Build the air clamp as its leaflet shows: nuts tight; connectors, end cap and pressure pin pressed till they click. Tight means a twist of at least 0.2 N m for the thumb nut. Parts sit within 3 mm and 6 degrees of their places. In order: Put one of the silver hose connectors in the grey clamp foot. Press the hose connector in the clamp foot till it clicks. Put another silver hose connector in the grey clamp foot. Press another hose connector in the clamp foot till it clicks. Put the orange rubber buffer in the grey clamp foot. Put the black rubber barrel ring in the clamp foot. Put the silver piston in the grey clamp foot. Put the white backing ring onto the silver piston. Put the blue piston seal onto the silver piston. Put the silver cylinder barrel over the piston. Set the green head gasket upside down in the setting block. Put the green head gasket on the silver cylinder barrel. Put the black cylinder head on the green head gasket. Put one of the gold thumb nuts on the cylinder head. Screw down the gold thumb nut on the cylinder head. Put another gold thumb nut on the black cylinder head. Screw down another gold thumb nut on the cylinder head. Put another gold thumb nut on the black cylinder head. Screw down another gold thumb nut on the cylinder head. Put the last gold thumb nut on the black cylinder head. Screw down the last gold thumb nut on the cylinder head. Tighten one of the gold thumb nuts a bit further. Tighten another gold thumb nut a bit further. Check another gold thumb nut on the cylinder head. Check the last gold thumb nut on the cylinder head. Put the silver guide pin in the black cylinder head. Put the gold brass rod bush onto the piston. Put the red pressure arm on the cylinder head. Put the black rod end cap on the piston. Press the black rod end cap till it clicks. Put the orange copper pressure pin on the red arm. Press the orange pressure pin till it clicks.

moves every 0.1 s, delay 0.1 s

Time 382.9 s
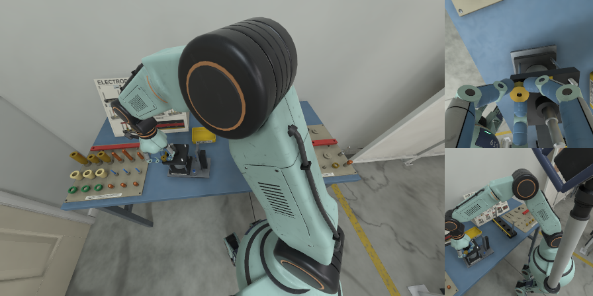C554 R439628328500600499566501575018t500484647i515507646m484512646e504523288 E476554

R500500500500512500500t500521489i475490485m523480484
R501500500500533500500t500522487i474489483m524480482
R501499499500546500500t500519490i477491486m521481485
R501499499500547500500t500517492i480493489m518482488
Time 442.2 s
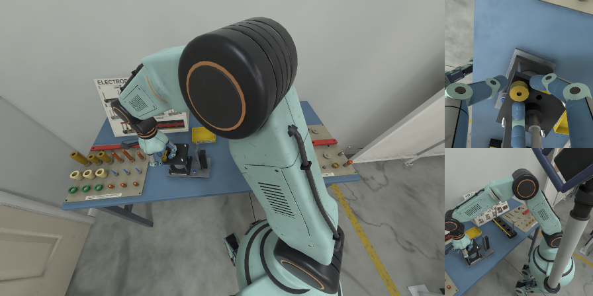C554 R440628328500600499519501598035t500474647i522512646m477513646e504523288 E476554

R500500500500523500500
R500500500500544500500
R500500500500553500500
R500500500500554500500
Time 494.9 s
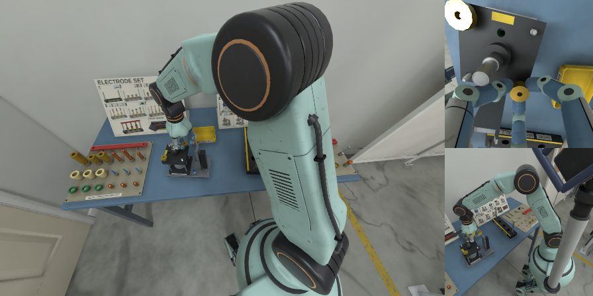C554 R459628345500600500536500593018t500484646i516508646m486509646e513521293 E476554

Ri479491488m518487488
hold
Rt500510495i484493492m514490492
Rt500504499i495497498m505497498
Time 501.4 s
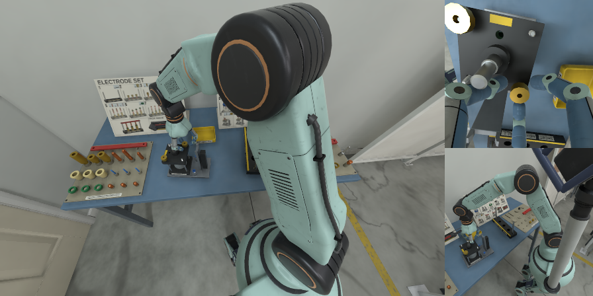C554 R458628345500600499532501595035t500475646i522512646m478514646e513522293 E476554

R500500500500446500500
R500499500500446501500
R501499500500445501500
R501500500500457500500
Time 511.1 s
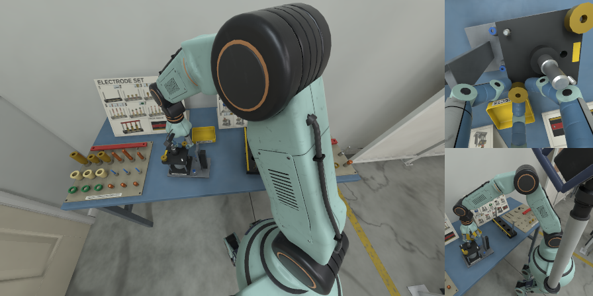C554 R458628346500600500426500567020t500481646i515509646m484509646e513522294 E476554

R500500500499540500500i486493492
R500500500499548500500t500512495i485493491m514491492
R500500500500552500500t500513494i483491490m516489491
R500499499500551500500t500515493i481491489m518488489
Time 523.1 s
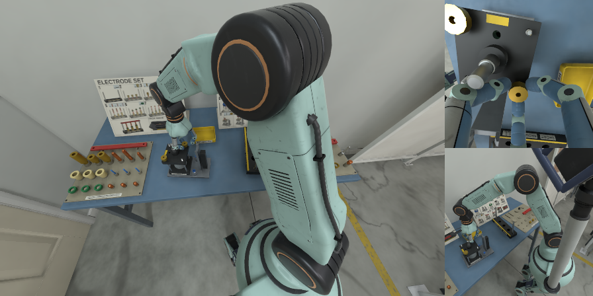C554 R458628346500600500539500592024t500479646i517509646m482509647e513522294 E476554

R500500500m496503500
hold
R500500500500496500500
R500500500500477500500
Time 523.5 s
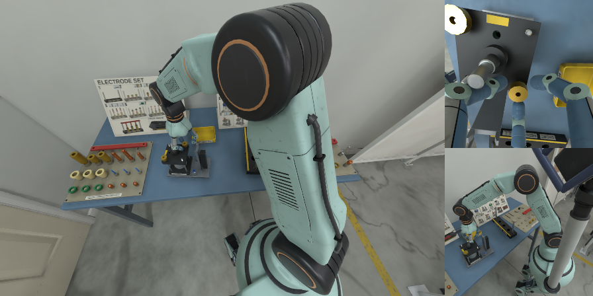C554 R458628346500600500537500593035t500474646i522513646m478512646e513522294 E476554

R501500500500457500500
R500501499500447500500
R500501499500445500500
R500500500500445500500
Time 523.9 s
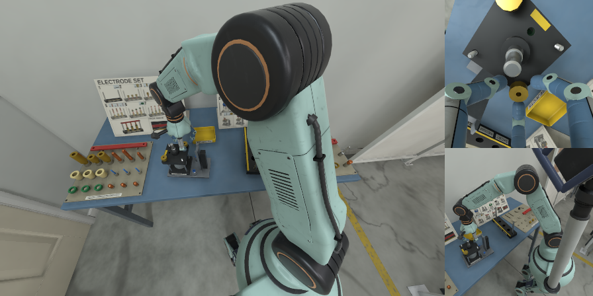C554 R458628346500600500475500597035t500474646i522513646m478513646e513522293 E476554

R500500501500449500500
R500500500500469500500
R500500500500489500500
R500500500500498500500
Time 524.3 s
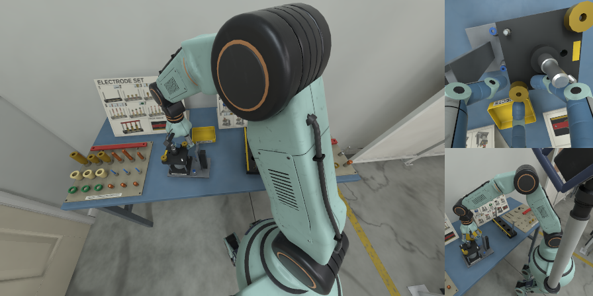C554 R458628346500600500425500566035t500474646i522513646m478513646e513522294 E476554

hold
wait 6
R500501500t500504500i496498500m504498500
hold
R500500500t500504500i496498500m504498500
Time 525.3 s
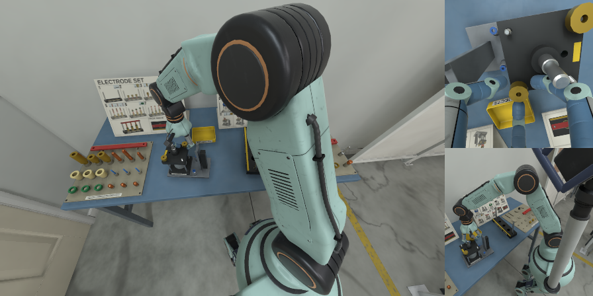C554 R458628346500600500425500566034t500475646i522513646m478512646e512522294 E476554

Rt500504500i496498500m504498500
Rt500504500i496498500m504498500
Rt500504500i496498500m504498500
Rt500499500i496497500m504498500
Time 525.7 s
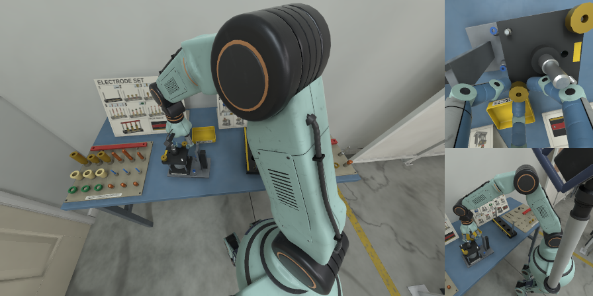C554 R458628346500600499425500566023t500480646i517510647m483510646e512522294 E476554

Rt500503499i495497498m505497498
Rt500510495i488493493m512493493
Rt500516492i481489488m519490488
Rt500516492i481489488m519489488
hold
R500499500500507500500
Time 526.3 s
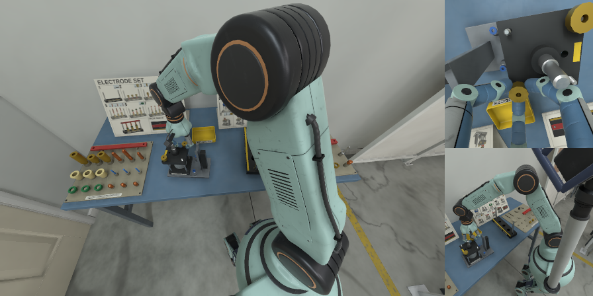C554 R458628346500600499425500566018t500482646i515509646m485508646e513522294 E476554

R500499500500521500500
R500500500500535500500
R500500499500545500500
R500500499500550500500
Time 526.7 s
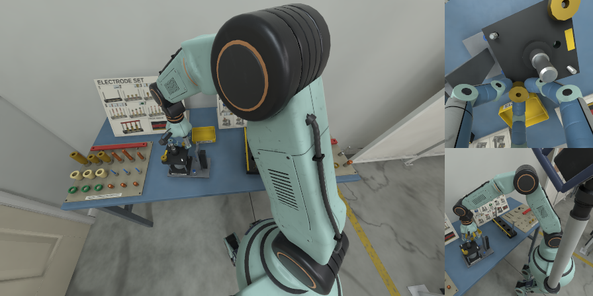C554 R458628346500600499448500585018t500482646i515508646m485509646e512522294 E476554

R500500499500552500500
R500500499500547500500
R500499499500536500500
R500499499500523500500
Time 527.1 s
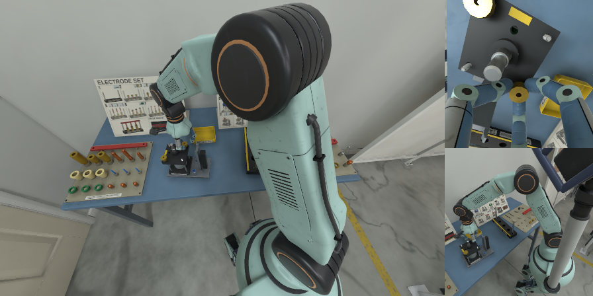C554 R458628346500600500520500598018t500483646i515508646m486509646e513522293 E476554

R500499499500510500500
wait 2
Rt500507497i490494495m509493495
Rt500499500i499500500m500499500
Rt500498500i502501500m498501500
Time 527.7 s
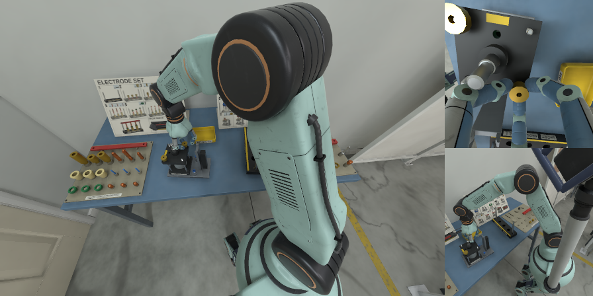C554 R459628345500600500540500592019t500482646i516509646m485509646e513521293 E476554

R500499500t500496500i503502500m497502500
Rt500494500i505503500m494503500
Ri505503500m494503500
Rm496502500
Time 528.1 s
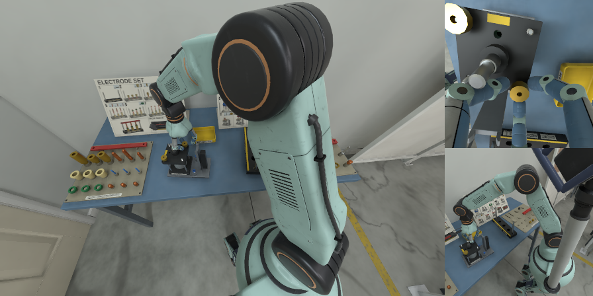C554 R459628346500600500539500592030t500477646i520511647m481512646e513521293 E476554

hold
R500500500500488500500t500499501m499500500
R500500499500466500500
R500501499500450500500
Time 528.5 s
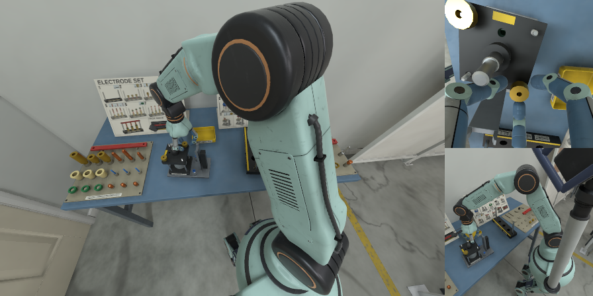C554 R459628346500600500525500597035t500475647i523513647m478513646e513521293 E476554

R500501500500445500500
R500500501500445500500
R500500501500445500500
R500500500500458500500
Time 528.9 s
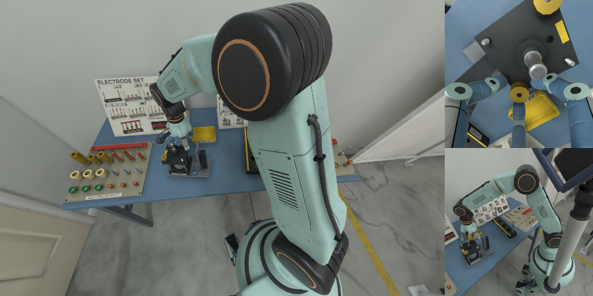C554 R458628346500600500447500585036t500474647i523513647m478513646e513521293 E476554

R500500500500479500500
hold
hold
Rt500506500i495497500m504498500
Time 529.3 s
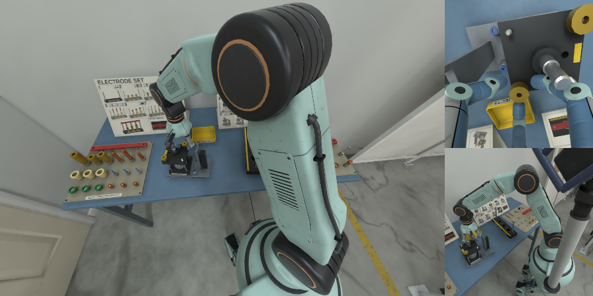C554 R458628346500600500425500566036t500474647i523513647m478513646e513522293 E476554

hold
Rt500506500i495497500m504498500
Rt500506500i495497500m504497500
Rt500506500i495497500m504497500
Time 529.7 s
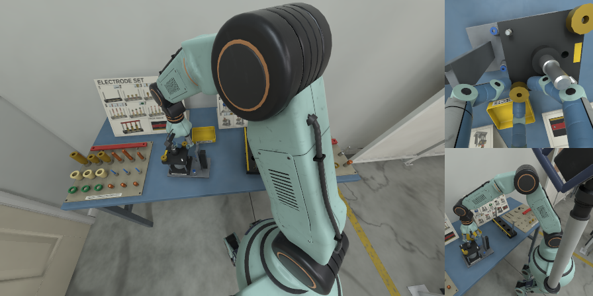C554 R458628346500600500425500566025t500481647i518510647m482511646e513522293 E476554

Rt500501499i499500499m504497500
Rt500505497i495497497m504498498
Rt500511495i487492493m511493494
Rt500514494i484491492m514492492
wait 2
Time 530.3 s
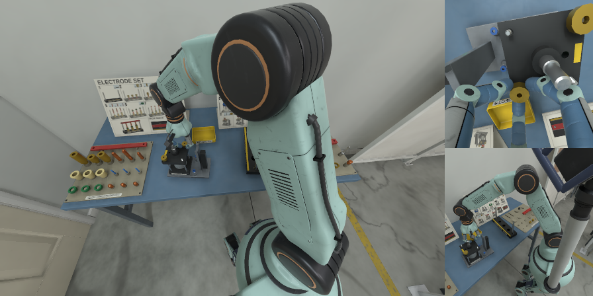C554 R459628345500600500425500566019t500483647i516509646m484509646e513522293 E476554

hold
R499500501500502500500
R500500501500514500500t500514493i483491491m516492491
R500500501500528500500t500515493i481490490m518491490
R500500501500540500500t500517492i479489488m519489489
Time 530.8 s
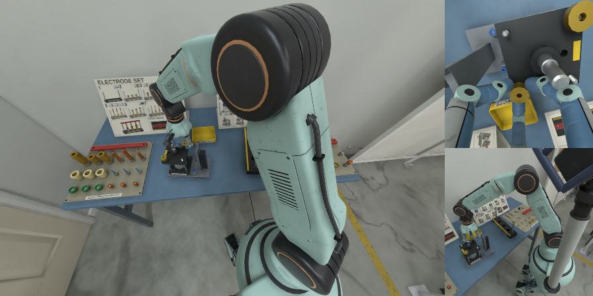C554 R458628346500600499431500572019t500484647i516508646m484510646e513522294 E476554

R500500501500548500500m518488489
R500499501500552500500m517488489
R500499501500551500500t500517491i478491487
R500499501500542500500
